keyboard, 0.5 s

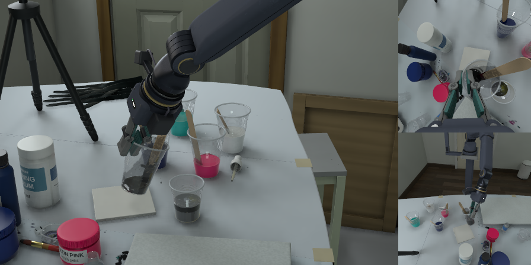R -122 485 947, -44 83 34, 85 25 47, 7. Camera 629, 0 44 90, 100 1 0

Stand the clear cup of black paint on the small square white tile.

> a18 f10 w8 i8 q17 l8 x7
